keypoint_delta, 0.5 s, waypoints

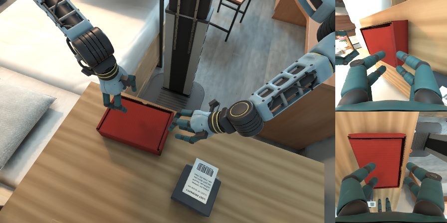R -120 542 327, 14 99 2, 31 -6 95, 63, tips 19 -40 131, 19 39 131, -19 39 131, -19 -39 132. L 53 572 236, -68 71 17, 62 68 -38, 21, tips 19 18 131, 19 -19 130, -19 -19 130, -19 19 131. Base. Camera 699, 4 89 46, 100 -4 0

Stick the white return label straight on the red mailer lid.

R396501459565462441570485449t500500500i500501500m500501500r500499500 L516476539555511380552559422t500501501i500500501m500500501r500500501 B500500500
